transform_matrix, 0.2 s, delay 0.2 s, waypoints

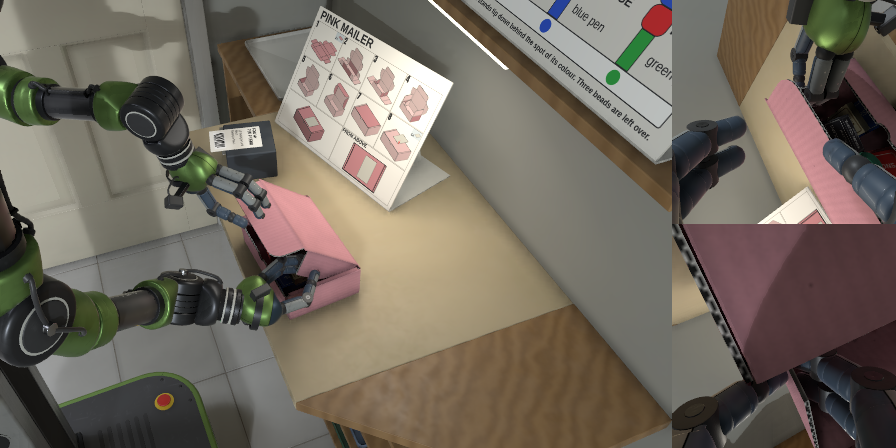R 463 -103 92, 96 27 -10, -23 93 29, 0, tips 0 -5 144, 12 8 146, -12 12 146. L 383 -32 209, 60 -50 -62, -36 52 -77, 54, tips 0 36 145, 12 -34 147, -12 -35 147. Base. Camera 186 -802 961, 30 64 -70, 91 -41 1
right matrix: -0.174 -0.231 0.957 0.463 0.258 0.928 0.271 -0.103 -0.950 0.294 -0.102 0.092; gripper: 0.000; thumb: 0.000 -0.005 0.144; index: 0.012 0.008 0.146; middle: -0.012 0.012 0.146
left matrix: -0.711 -0.363 0.603 0.383 -0.691 0.518 -0.503 -0.032 -0.130 -0.775 -0.619 0.209; gripper: 0.054; thumb: 0.000 0.036 0.145; index: 0.012 -0.034 0.147; middle: -0.012 -0.035 0.147
base: 0.000 0.000 0.000

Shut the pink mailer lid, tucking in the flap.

right matrix: -0.175 -0.232 0.957 0.463 0.257 0.927 0.272 -0.103 -0.950 0.294 -0.103 0.092; thumb: 0.000 0.007 0.139; index: 0.012 -0.009 0.137; middle: -0.012 -0.003 0.138
left matrix: -0.704 -0.436 0.561 0.419 -0.710 0.436 -0.553 -0.045 -0.003 -0.787 -0.616 0.197; gripper: 0.055; thumb: 0.000 0.037 0.146; index: 0.012 -0.035 0.146; middle: -0.012 -0.035 0.146
base: 0.000 0.000 -0.001
